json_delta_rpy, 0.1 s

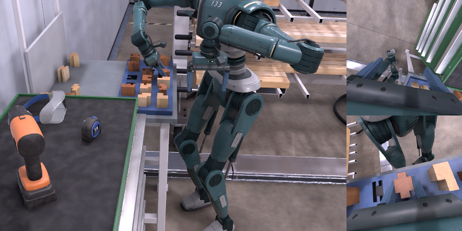R 229 -169 48, -52 24 -82, 42 91 -1, 39. L 300 340 233, 0 0 -100, 94 -34 0, 110. Base. Camera 915 1345 825, -38 -77 -52, -91 42 4

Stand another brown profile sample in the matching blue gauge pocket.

{"right": {"position": {"x": 0.0, "y": 0.0, "z": -0.8}, "grip": 0.49}}
